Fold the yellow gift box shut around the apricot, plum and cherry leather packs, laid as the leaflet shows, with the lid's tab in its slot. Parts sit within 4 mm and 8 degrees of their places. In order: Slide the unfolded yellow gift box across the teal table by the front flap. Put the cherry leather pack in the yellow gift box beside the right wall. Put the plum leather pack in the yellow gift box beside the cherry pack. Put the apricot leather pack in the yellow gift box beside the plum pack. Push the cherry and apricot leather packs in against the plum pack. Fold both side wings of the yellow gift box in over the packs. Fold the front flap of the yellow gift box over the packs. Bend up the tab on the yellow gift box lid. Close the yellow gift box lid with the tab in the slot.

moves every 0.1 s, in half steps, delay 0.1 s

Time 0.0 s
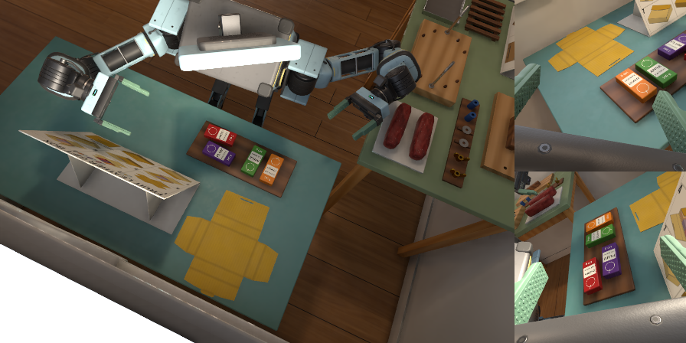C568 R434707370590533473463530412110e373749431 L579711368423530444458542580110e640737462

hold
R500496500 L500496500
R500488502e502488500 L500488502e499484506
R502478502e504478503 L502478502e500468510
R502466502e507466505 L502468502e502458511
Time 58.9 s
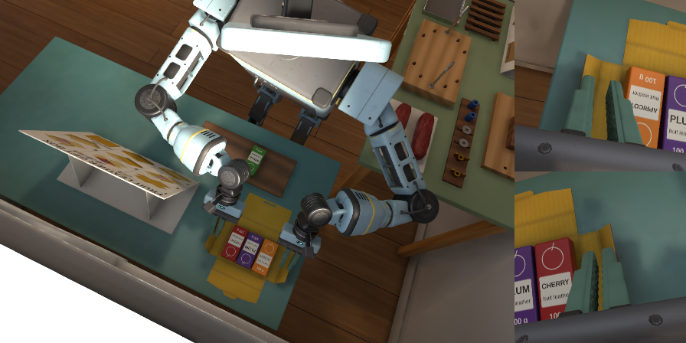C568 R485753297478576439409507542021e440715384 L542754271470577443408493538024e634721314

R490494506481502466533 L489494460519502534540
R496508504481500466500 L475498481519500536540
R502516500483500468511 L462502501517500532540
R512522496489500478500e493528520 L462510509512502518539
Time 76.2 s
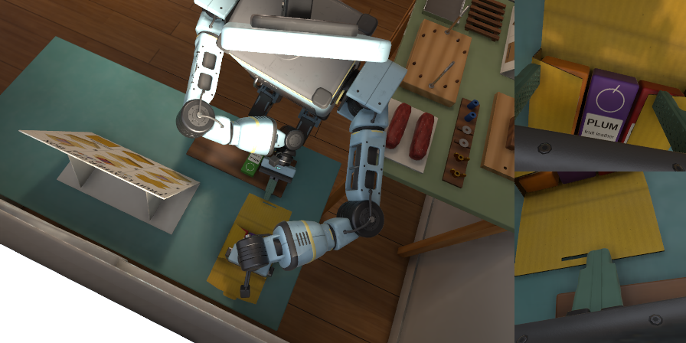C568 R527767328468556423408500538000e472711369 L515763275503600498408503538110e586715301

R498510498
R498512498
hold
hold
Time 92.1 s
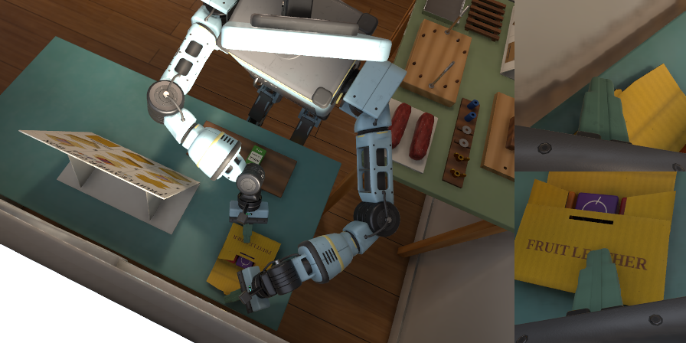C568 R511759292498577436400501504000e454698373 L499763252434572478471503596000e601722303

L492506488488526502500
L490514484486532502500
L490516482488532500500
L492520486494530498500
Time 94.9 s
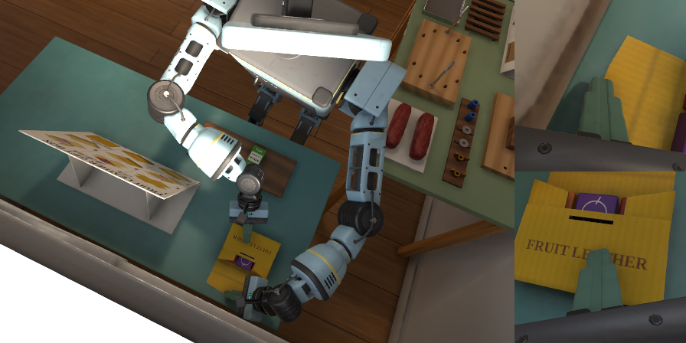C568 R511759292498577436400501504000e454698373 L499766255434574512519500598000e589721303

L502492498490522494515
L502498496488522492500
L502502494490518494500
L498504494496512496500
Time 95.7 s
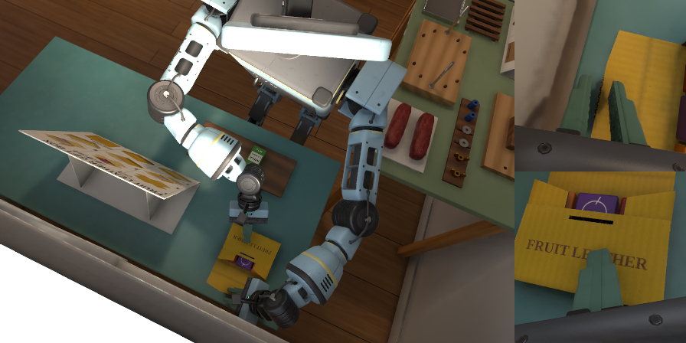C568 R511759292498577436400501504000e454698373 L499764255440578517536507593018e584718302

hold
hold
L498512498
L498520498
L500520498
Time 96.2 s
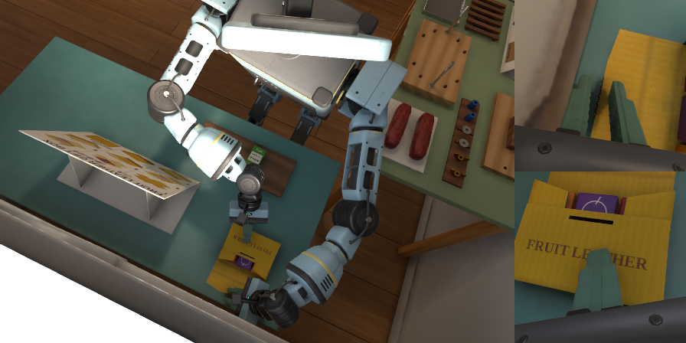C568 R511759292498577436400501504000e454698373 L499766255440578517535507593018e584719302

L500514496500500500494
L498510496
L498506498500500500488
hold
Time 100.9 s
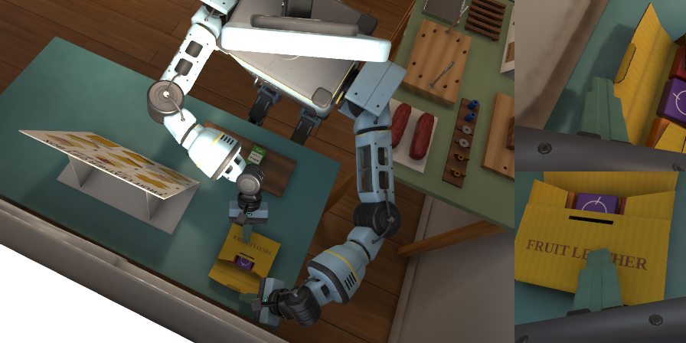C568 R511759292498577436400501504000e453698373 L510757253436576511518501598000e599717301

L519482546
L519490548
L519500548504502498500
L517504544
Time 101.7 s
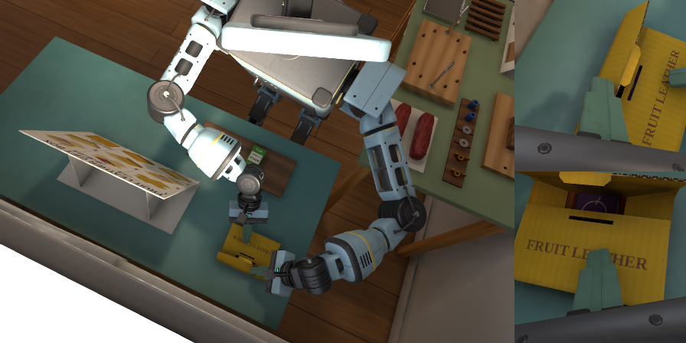C568 R511759292498577436400501504000e453698373 L517753271436576512518500598000e617717304

L506518514
L504520512
L504520510
L502518508
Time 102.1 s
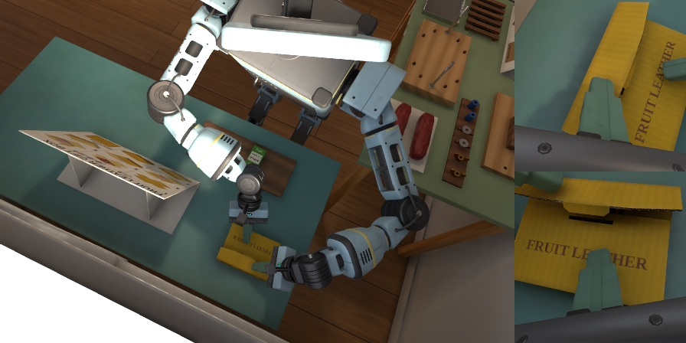C568 R511759292498577436400501504000e453698373 L518756274436576512518500598000e620718306

L502514504
L500510500
L498508498
L498508496
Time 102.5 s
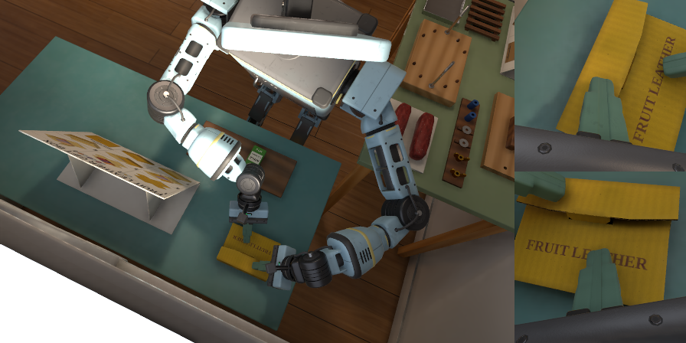C568 R511759292498577436400501504000e453698373 L519758274436576512519500598000e620718306

L498508496
hold
hold
hold
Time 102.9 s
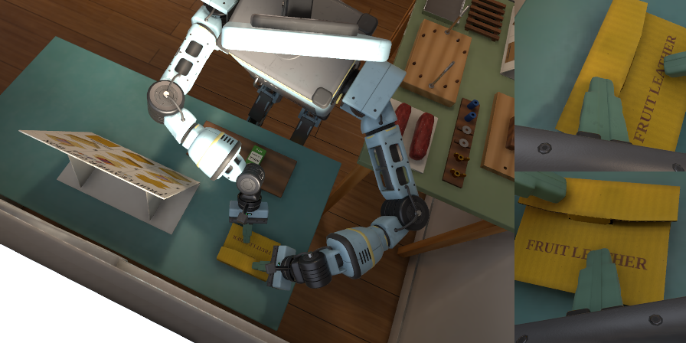C568 R511759292498577436400501504000e453698373 L518758274437576512519500598000e620719306

L498502496
L498500494
hold
L498504494
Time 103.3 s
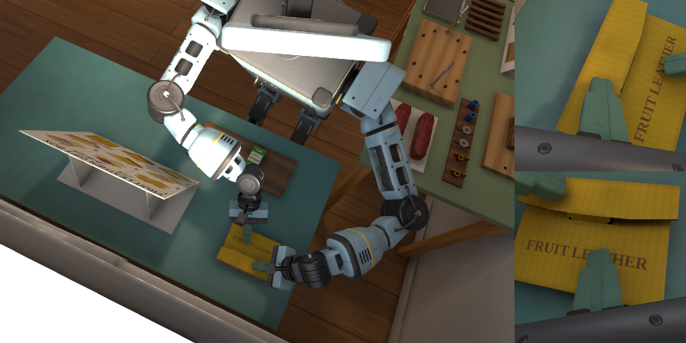C568 R511759292498577436400501504000e453698373 L518758274437576512519500598000e620718306

hold
L498504496
hold
hold
L498506496
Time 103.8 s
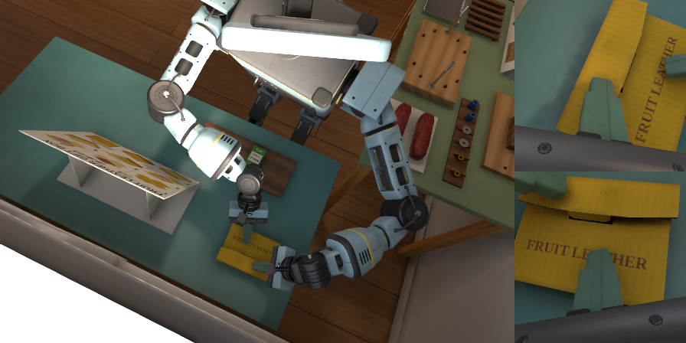C568 R511759292498577436400501504000e453698373 L518758274437576512519500598000e620718306

L498508498
L500510498
L500510500
L500508502
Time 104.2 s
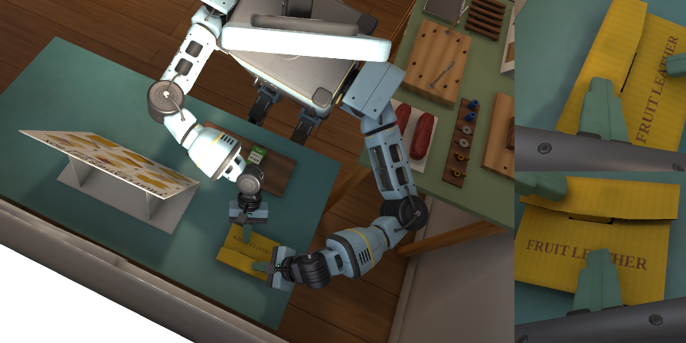C568 R511759292498577436400501504000e453698373 L518759274436576512519500598000e620719306

L502508506
L502508508
L502510506
L500512504
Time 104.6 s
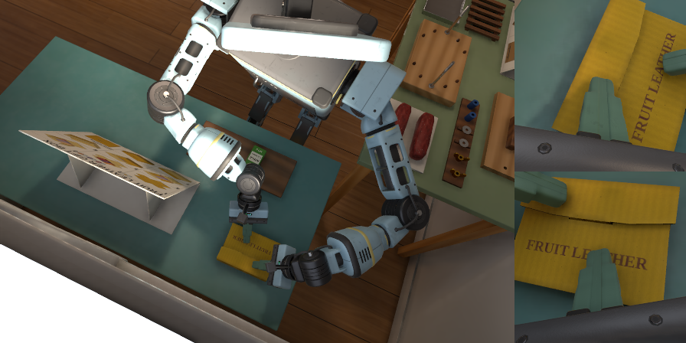C568 R511759292498577436400501504000e453698373 L519759275436576512519500598000e621719306

L500514502
hold
hold
hold
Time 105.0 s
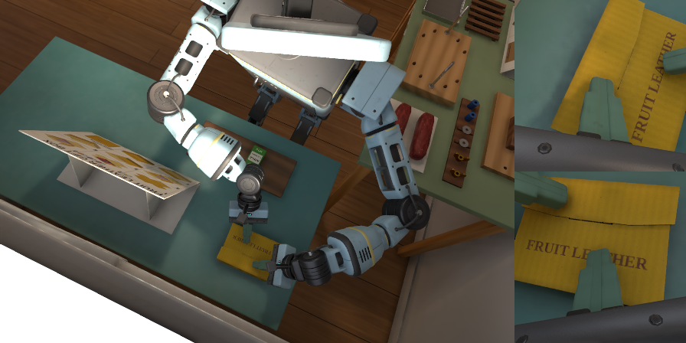C568 R511759292498577436400501504000e453698373 L519760275436576511518501598000e621719307

R498510500 L500494500
R496492500506500502514 L502476498502500498514
R490470502504500502508 L514458496500500500511
R482448506500500500527 L530450497500500500526
R462440519e459456521 L552444495
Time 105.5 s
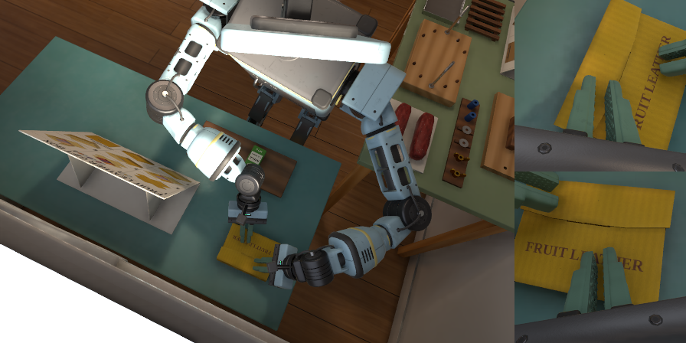C568 R509756292497578438400500504006e453696373 L520755275437576512519500598011e622717306

R441438526500502500540 L568440492500500500533
R433438528502502500526 L570442492
R437444528502500500521 L562450494500500500512
R451454521 L548462495
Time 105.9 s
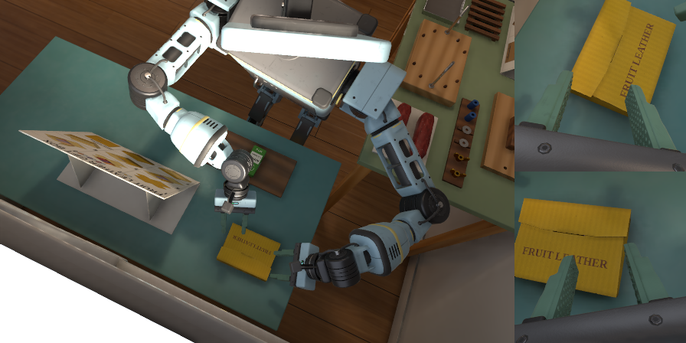C568 R497741298497578438400500505058e439686382 L535741273436576512518500598059e634709310

R466470515 L532474495
R484486506 L516488498
hold
hold
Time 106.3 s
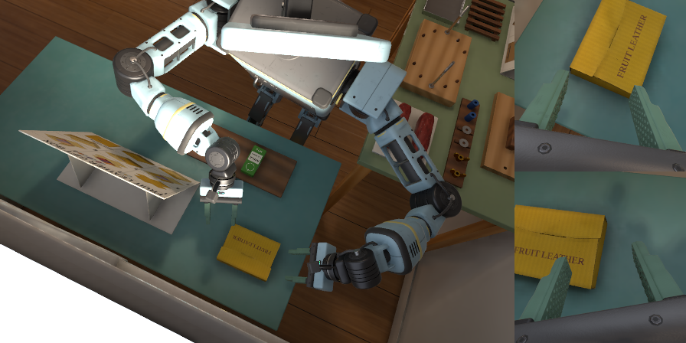C568 R491735301497578438400500505060e435683385 L541736273436576512518500598060e637707311

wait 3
L500500500
L502500502
hold
L500500500
hold
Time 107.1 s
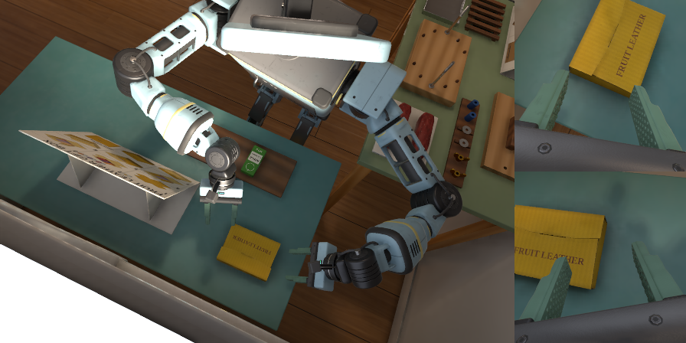C568 R491735301497578438400500505060e435683385 L541736273436576512518500598060e637707311

hold
hold
hold
hold
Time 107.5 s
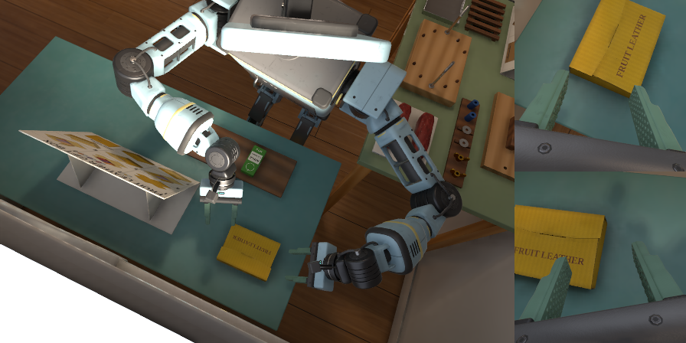C568 R491735301497578438400500505060e435683385 L541736273436576512518500598060e637707311

hold
hold
hold
hold
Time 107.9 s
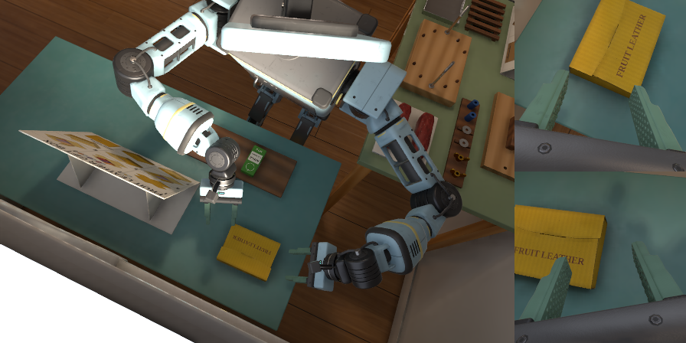C568 R491735301497578438400500505060e435683385 L541736273436576512518500598060e637707311

done
